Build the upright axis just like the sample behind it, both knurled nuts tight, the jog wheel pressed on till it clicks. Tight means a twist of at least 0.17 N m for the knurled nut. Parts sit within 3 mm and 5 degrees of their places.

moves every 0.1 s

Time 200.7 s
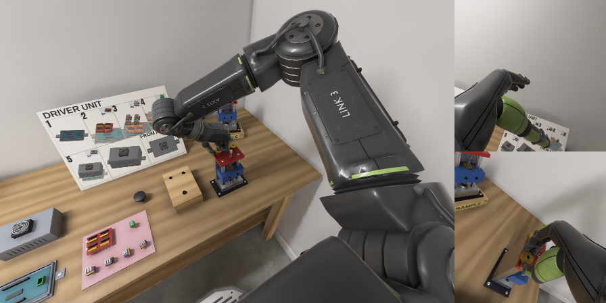C545 R494602351511599505591488540017t514531624i524562626m507563625r490540561l479540555e535524331 L414494289525541588583538458096t515512623i521394624m504394625r487393622l472396602e373539216 E471545

R501500500500560501500t503524491i498487495m499490495r500500497l500500498e477520503
R502499500500559501500t504526490i498485495m499488495l500500498
R503499500500559501500t504527489i497484494m499487494r500501497l500501498
R503499499500559500500l500501498
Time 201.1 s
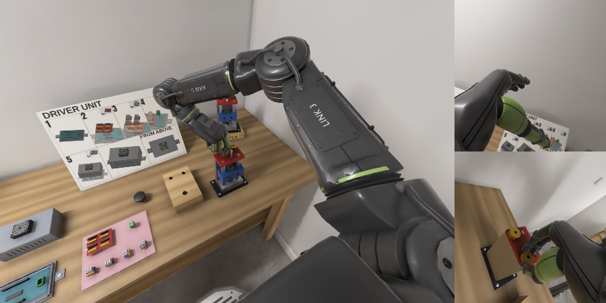C545 R495602351511599495588488454016t514531624i524561626m506562625r491541558l479540553e529532332 L414494289525541588583538458096t515512623i521394624m504394625r487393622l472396602e373539216 E471545

R503499499499559500500
R503498499500560501500m500489495r499501499l500501499e520511507
R503498499500560501500
R503498498500560501500
